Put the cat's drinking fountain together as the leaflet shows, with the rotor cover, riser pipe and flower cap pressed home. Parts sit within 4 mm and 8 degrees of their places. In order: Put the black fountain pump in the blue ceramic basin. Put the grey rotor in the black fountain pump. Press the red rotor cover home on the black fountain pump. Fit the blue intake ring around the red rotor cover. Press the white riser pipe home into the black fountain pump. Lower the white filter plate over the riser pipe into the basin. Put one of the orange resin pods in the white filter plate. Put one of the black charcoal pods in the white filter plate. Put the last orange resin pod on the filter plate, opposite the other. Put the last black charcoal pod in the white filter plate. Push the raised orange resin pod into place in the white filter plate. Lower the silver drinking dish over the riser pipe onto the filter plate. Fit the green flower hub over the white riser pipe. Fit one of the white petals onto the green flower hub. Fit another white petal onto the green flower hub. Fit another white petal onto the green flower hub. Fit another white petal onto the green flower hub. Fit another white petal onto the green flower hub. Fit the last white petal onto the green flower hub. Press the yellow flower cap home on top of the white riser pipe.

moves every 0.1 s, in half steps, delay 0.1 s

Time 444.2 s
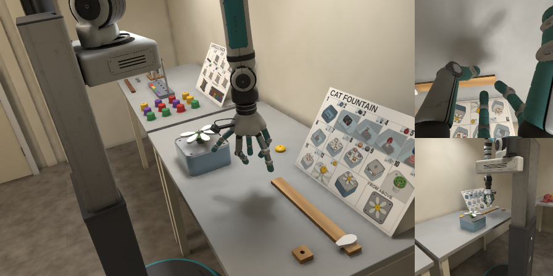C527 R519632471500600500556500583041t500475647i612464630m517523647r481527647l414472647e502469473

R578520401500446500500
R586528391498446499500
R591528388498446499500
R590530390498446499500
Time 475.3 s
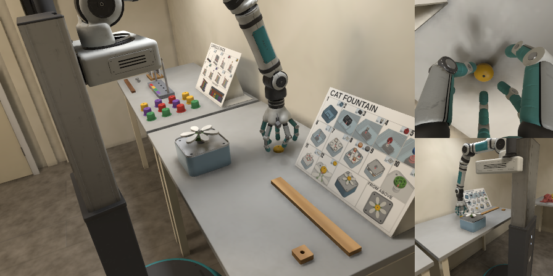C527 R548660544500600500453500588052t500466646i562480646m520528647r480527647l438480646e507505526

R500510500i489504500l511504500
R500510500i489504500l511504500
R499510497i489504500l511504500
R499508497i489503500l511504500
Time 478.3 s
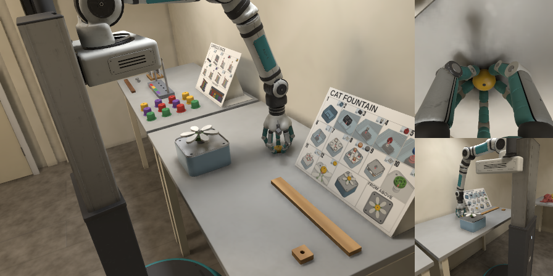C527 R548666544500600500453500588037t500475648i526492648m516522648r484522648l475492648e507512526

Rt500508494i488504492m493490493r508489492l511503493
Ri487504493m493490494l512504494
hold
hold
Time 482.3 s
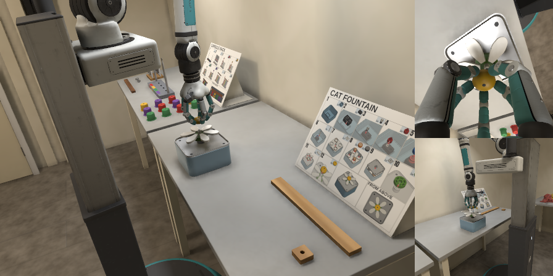C527 R474624540500600500453500588036t500474646i525491646m516521646r485521646l475492646e477459542

hold
hold
R500508500
R499518502
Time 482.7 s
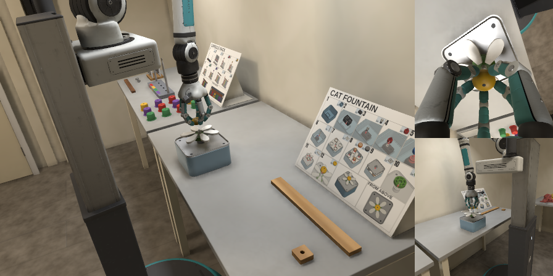C527 R473624540500600500453500588036t500474646i525491646m516521646r485521646l475492646e477460543

R500522500i488505494m494492495r506490495l511502494
R499520497
R499518497
R499516497
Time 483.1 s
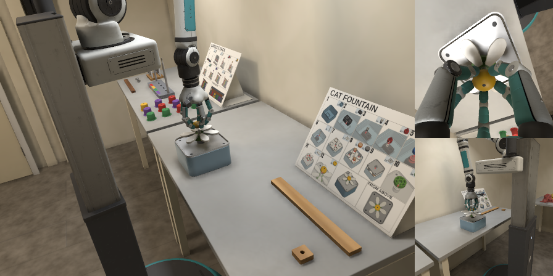C527 R474628540500600500453500588036t500474646i525492646m515521645r484521646l475491645e478464545

R499512497
R501508498
R501504498
hold
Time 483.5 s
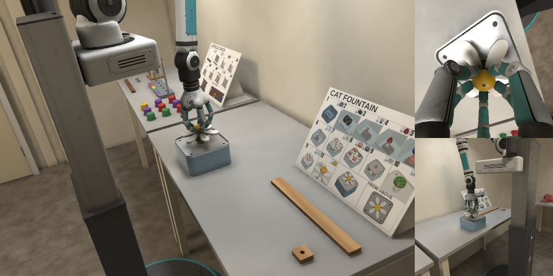C527 R474631540500600500453500588036t500474646i525492646m515521645r484520646l475491645e480467546

R499500497i488503494m495491496r507491495l511504495
hold
hold
hold
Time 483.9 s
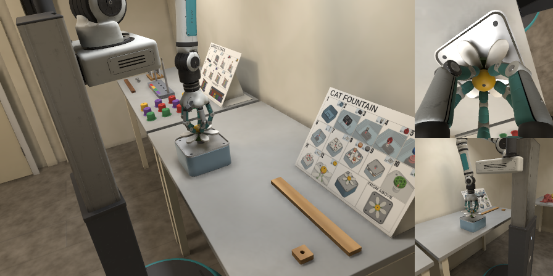C527 R474632540500600500453500588036t500474646i525491646m516521645r485521646l475491645e480468547

R499500496
hold
R499500496
R499502496
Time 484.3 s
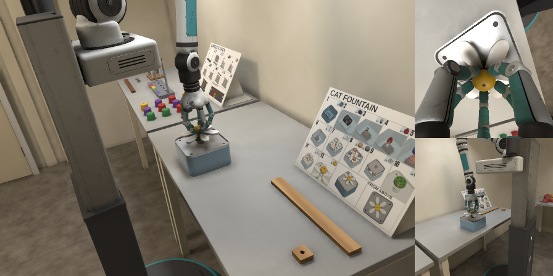C527 R474632540500600500453500588036t500474646i525491646m516521645r485521646l475492645e480468546

hold
R501502498
R501502498
R499502497
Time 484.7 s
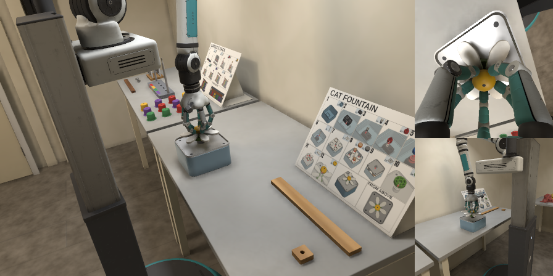C527 R474633540500600500453500588036t500474646i525491646m516521645r485521646l475492645e481469547

hold
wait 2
R499500497t500513494i481506490m490486492r510485491l517504492
R499502497t500515493i478507488m488484490r512482489l520505490
R499502497m488483490
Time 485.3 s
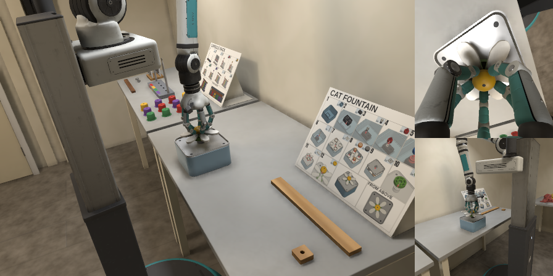C527 R474633540500600500453500588035t500474646i525491646m516521645r485521646l475492645e481469547

R499502497t500515492l520506489
R499504497m490484490
hold
R499502496
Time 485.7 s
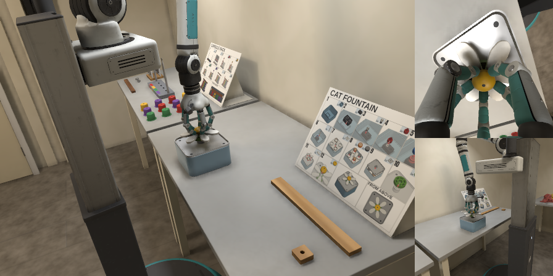C527 R474634540500600500453500588035t500475646i524492645m515521645r484520645l475491645e481470547

hold
hold
R501504498
hold
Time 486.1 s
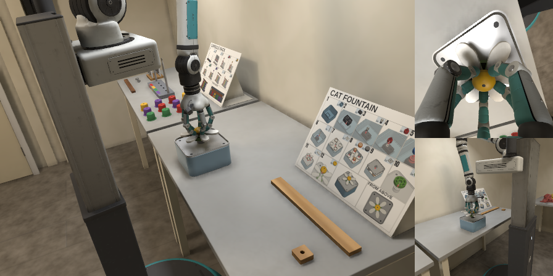C527 R474634540500600500453500588035t500475645i524492645m515521645r484520645l475491645e481470547

hold
hold
R499504497
R499508497
R499510497
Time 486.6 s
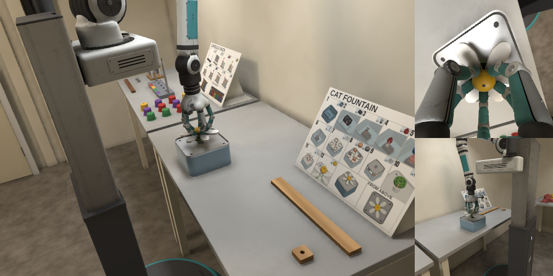C527 R474634540500600500453500588035t500475645i524492645m515521645r484520645l475491645e481470547

R501512498
R501514498i479507489m488483489r513483489l520507489
R501516498
hold
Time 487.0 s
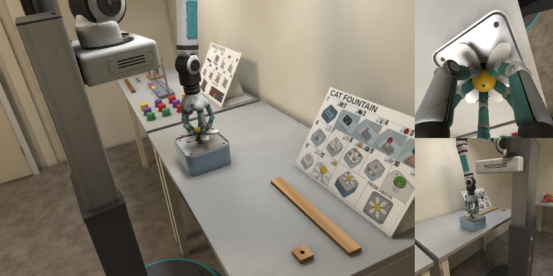C527 R474634540500600500453500588034t500475645i524492645m514521645r484520645l475492645e481471548

R501518498
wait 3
R501512498t500509496i487504494m493490494r508489494l513504494
R499508497t500502499i498501499m499498499r502498499l502501499
R499504497t500499500i500500501m500500501r500500501l500500501
R499502497t500501500i499500500m500499500r500499500l501500500
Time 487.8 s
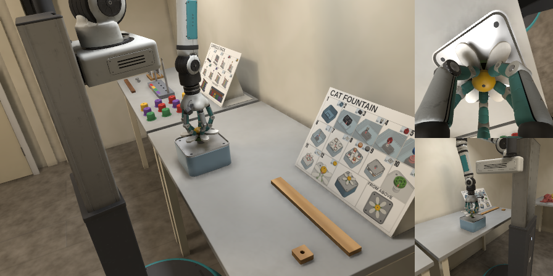C527 R473634540500600500453500588036t500474645i525492645m515522645r484521645l475491645e481470548

R499500496t500501500r501499500l501500500
Rm499499499
R499500496l502501499
R499498497t500502499i498501499m498498499r501498499
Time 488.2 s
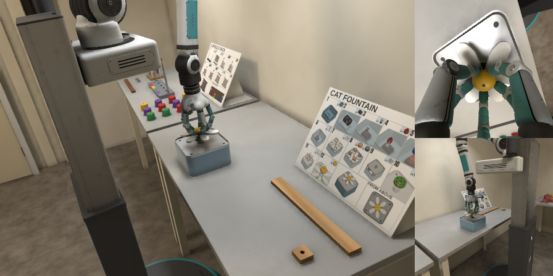C527 R474634540500600500453500588038t500473646i526491646m516522645r483522646l474491646e481470547

R501492498r502498499
R501486498t500503499i497501499
R499480496m498497499l503501499
R499478496t500503499r502497499
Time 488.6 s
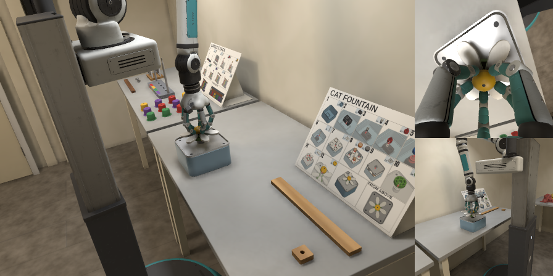C527 R474632540500600500453500588038t500473645i526492646m515522645r484522646l474491645e480467546

R499482497t500503498i496501498r502496498l503501498
R498486499m498496498l504502498
R499492497i496502498m497496498
R499496497r503496497
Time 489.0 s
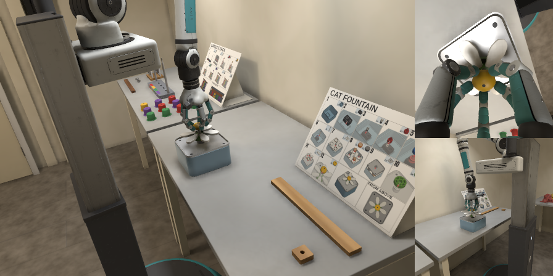C527 R474629540500600500453500588037t500474645i525492645m515522645r484521646l474491645e479464545

Rt500504498i495502498m497496498
Rt500504499
Rt500499501i499500500m500498500r501500500l501500500
R501504498t500502500i495501499m498495499r503496499l504502499
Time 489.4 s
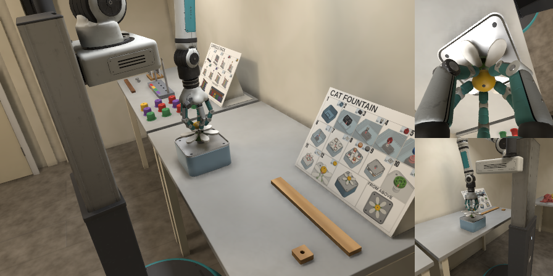C527 R473628540500600500453500588037t500474645i525492645m515522645r484521645l474491645e479464545

R499510497t500506497i490503496m495492496r506492496l509503496
R499514497t500508497i488504495m493491495r507491496l511504496
R499514497t500507497
R501510498
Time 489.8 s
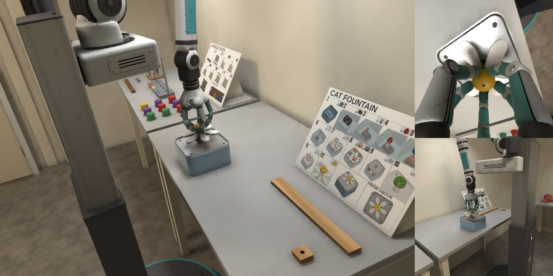C527 R473631540500600500453500588036t500474645i525492646m515521645r484521645l475492645e480467546

R499506496l510503495
R499506496
R499506497
R501506498
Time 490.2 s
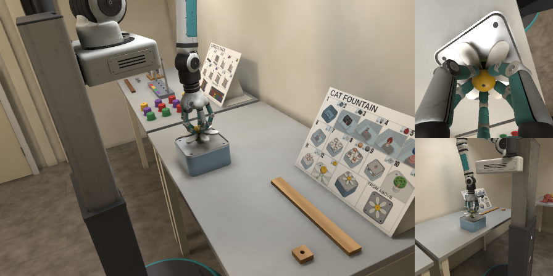C527 R474633540500600500453500588036t500474645i525492646m515521645r484521645l475492645e481469547

R499504497
R499504497
hold
hold
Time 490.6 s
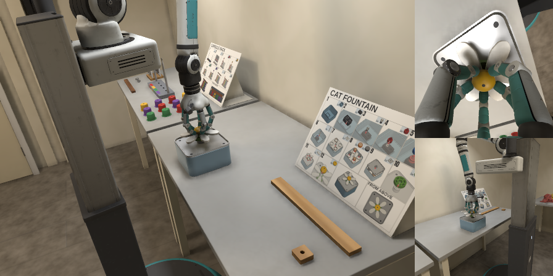C527 R474634540500600500453500588036t500474645i525492646m515521645r484521645l475492645e481470547

R499500497
hold
hold
Ri490504495m494492496r505492496l510503496
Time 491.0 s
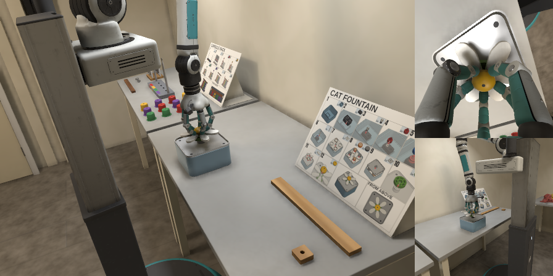C527 R474634540500600500453500588036t500474645i525492646m515521645r484521645l475491645e481470547

Rt500503499i495502498m497496498r502496498l505501498
Rt500499500i500500501m500500501r501500500l500500501
Ri501500500m501500500r500501500l499500500
Rt500499500m501501500
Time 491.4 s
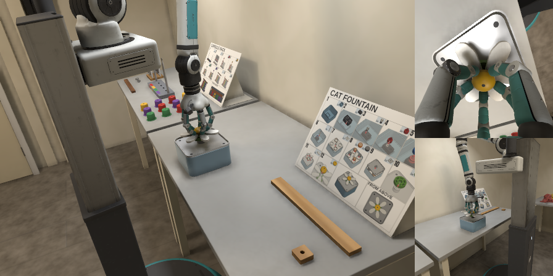C527 R474634540500600500453500588038t500473646i525492646m515522646r483522646l474491646e481470547

Ri501500500r500501500l499500500
Rt500498500i502499500m501501500r499501500l499500500
Rt500495500i505498500m503504500r497504500l496499500
Ri506498500m503504500r497504500l495498500
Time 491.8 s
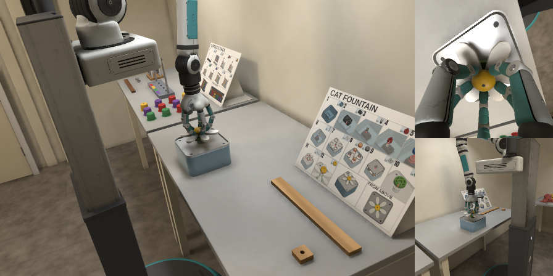C527 R474634540500600500453500588040t500472646i526491646m516523646r483522646l473491646e481470547

Rm503504500r497504500
R501498498l496499500
Rt500501500i502499500r500501500
Rt500500501l499500500
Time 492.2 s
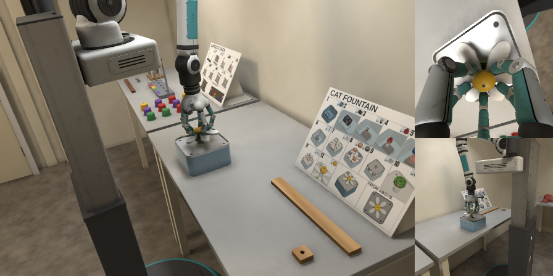C527 R474634540500600500453500588050t500467646i531490645m519527645r480526645l468489645e481470547

R499496497t500499501i501500501m501500501r500501501
Rt500498501m501501501l500500501
R499494497t500498500
R499492496
